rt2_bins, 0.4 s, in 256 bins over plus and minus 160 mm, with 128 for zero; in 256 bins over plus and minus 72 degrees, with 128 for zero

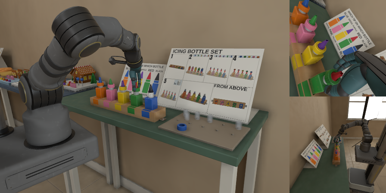R 438 32 121, 0 -1 -100, 78 63 0, 42, tips 13 12 104, 20 66 105, 5 66 105. Base. Camera -97 -661 329, 62 74 -28, 76 -65 -4

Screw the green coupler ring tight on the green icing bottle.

0 128 128 128 128 128 208 121 128 128 128 128 128 128 128 128 128 128 128 128
